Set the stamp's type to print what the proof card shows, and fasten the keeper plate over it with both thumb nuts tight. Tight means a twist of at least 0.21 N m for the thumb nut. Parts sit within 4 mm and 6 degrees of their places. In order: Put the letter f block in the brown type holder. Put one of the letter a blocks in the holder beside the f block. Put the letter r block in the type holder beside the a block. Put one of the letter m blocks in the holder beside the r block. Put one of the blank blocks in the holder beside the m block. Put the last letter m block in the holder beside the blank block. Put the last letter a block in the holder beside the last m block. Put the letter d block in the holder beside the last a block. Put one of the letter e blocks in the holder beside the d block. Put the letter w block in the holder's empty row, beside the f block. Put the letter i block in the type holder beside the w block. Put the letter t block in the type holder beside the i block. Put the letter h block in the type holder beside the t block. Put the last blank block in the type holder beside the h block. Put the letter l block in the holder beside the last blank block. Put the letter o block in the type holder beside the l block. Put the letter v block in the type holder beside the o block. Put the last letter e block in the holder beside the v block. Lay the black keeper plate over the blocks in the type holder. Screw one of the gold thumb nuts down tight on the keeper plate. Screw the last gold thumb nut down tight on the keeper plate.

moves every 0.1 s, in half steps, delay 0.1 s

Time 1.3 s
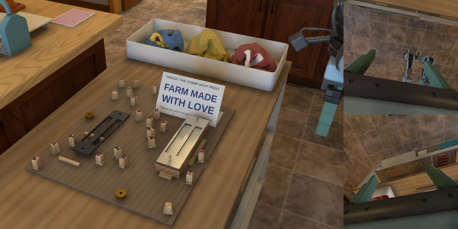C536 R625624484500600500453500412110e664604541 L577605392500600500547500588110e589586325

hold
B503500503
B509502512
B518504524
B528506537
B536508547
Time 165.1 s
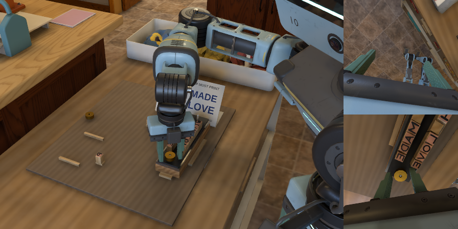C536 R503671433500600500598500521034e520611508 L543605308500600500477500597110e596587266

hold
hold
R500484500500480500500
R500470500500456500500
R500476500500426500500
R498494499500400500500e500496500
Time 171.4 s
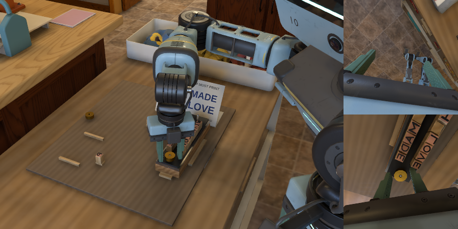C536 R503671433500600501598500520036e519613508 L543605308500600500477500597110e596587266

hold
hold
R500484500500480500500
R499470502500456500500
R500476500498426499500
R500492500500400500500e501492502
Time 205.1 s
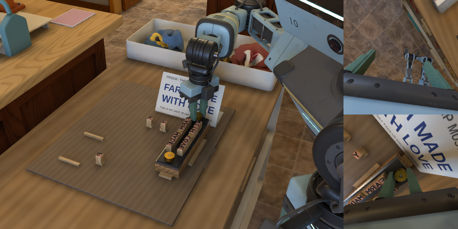C536 R524671478501600500585500553027e565613543 L543605308500600500477500597110e596587266

R500500500500588500500
R500500500500562500515
R499500502500532500507
R500500500500510500500
R500500500
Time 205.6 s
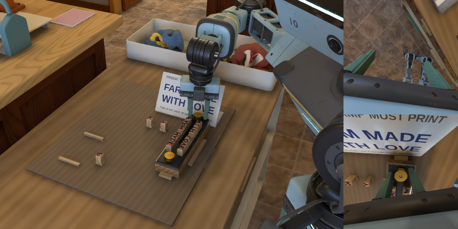C536 R524671478500600500599500486034e566613543 L543605308500600500477500597110e596587266

hold
hold
R500484500500480500500
R499472498500456500500
R499480498500426500500
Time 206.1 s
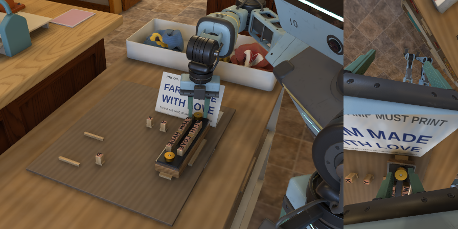C536 R524668478500600500600500501034e565613543 L543605308500600500477500597110e596587266

R500494500500400500500
R502500501500388500500
R500500500500382500500
R500500500500382500500
R500502500500386500500
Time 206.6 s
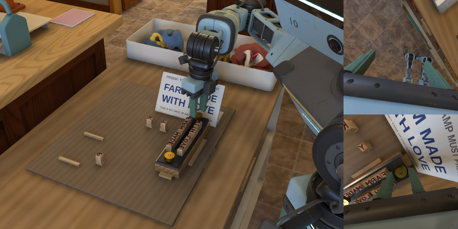C536 R524667478500600500559500581034e565613543 L543605308500600500477500597110e596587266

R500500500500388500500
R500500500500386500500
R500500500500386500500
R500500500500386500500
R500500500500388500500
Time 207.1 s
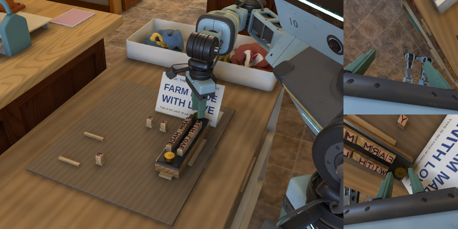C536 R524667478500600500448500586034e565613543 L543605308500600500477500597110e596587266

R498500499500388500500
R498500499500386500500
R500500500500388500500
R500500500500388500500
R500500500500388500500
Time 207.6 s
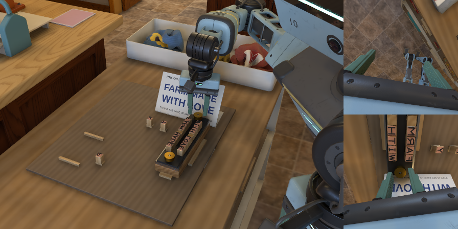C536 R524667478500600500400500508034e565613543 L543605308500600500477500597110e596587266

R500500500500386500500
R501500498500386500500
R501500498500386500500
R500504500500386500500
R499510502500388500500
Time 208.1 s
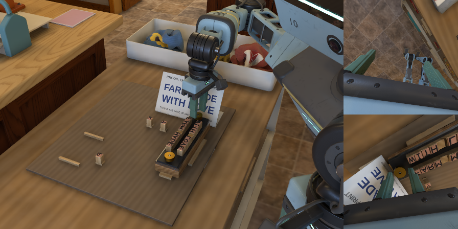C536 R524667478499600500445500416034e565613543 L543605308500600500477500597110e596587266

R501518502501388498500
R499520502500392500500
R500514500500418500500
R500506500500450500482
R500502500500478500500
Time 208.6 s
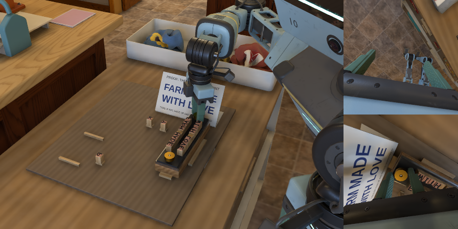C536 R524671478500600500532500405034e565613543 L543605308500600500477500597110e596587266

R500502500500494500500
hold
hold
hold
R499500502500538500500
R499500502500578500500
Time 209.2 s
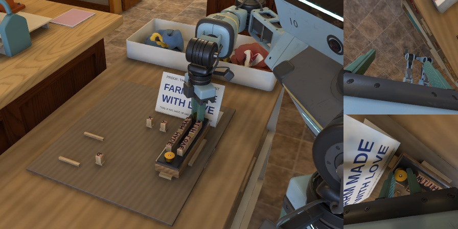C536 R524671478500600500534500406027e565612543 L543605308500600500477500597110e596587266

R499500502500600500500
R499500502500610500500
R500500500500614500500
R500500500500614500500
R500500500500614500500
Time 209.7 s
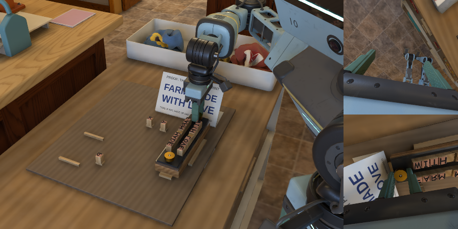C536 R524671478500600500450500413027e566612543 L543605308500600500477500597110e596587266

R502500501500612500500
R502498501500614500500e498510501
R502498499500614500500
R501498498500614500500
R501500498500614500500
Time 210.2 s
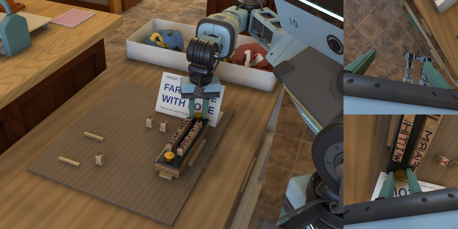C536 R524671479500600500400500502027e566613543 L543605308500600500477500597110e596587266

R501500498500614500500
R501500498500614500500
R501500498500614500500
R498500499500614500500
R498500499500612500500
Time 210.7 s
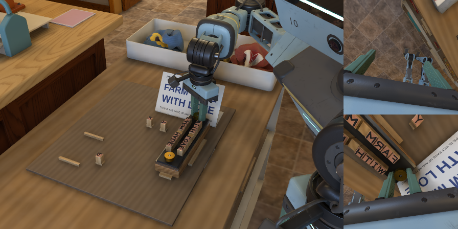C536 R524671478500600500464500593027e565613543 L543605308500600500477500597110e596587266

R498500499500614500500
R498500499500614500500
R498500499499614502500
R498500499499614502500
R498500499500614500500
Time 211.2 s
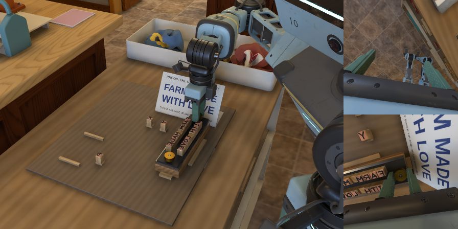C536 R524671478500600500556500583027e565613543 L543605308500600500477500597110e596587266

R498500499500614500500
R498500501500610500500
R498500501500588500500
R499500502500560500514
R500500500500532500507
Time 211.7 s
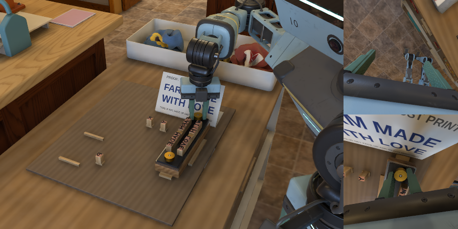C536 R524671478500600500600500494027e565613543 L543605308500600500477500597110e596587266

R500500500
hold
hold
hold
R500484500500480500500
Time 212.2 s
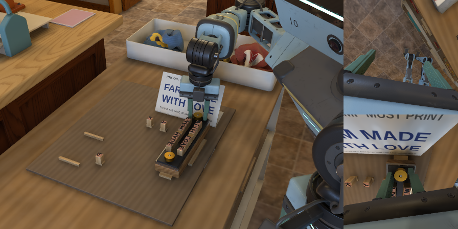C536 R524671478500600500599500485034e565613543 L543605308500600500477500597110e596587266

R500470500500456500500
R500478500500426500500
R500494500500400500500
R500500500500388500500
R500500500500386500500
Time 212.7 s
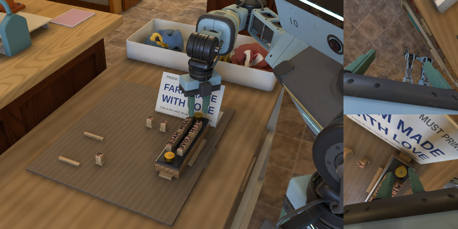C536 R524667478500600500583500556034e565612543 L543605308500600500477500597110e596587266

R500500500500386500500
R500500500500384500500
R500500500500384500500
R500498500500386500500
R500498500500386500500
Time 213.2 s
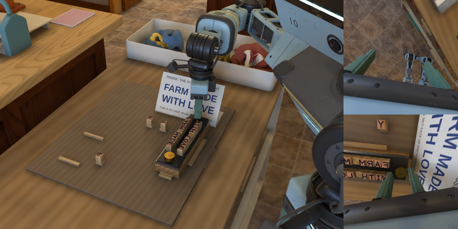C536 R524667478500600500490500599034e565613543 L543605308500600500477500597110e596587266

R500500500500386500500
R500500500500386500500
R500500500500388500500
R500500500500388500500
R500500500500388500500
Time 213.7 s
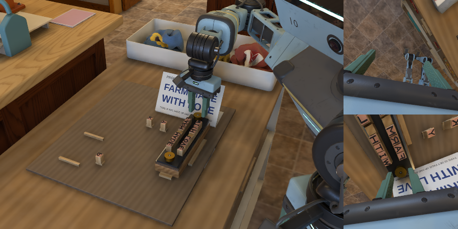C536 R524667478500600501408500539034e565613543 L543605308500600500477500597110e596587266

R500500500498386499500
R500500500498386499500
R499500502500388500500
R500500500500388500500
R500502500500388500500
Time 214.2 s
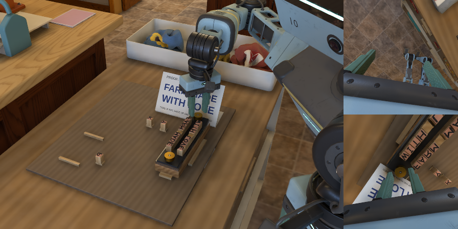C536 R524667478500600500415500447034e565612543 L543605308500600500477500597110e596587266

R500504500500386500500e498506501
R498508501500386500500
R498514501500386500500
R502520501500392500500
R502516501500420500500
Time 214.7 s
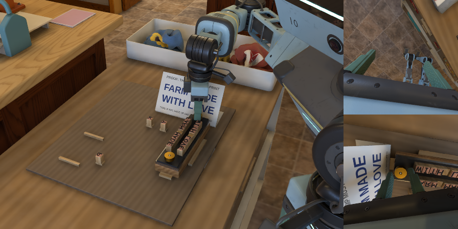C536 R524670478500600500515500401034e565613543 L543605308500600500477500597110e596587266

R500508500500450500482
R500502500500476500500
hold
hold
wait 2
R499502502500540500500
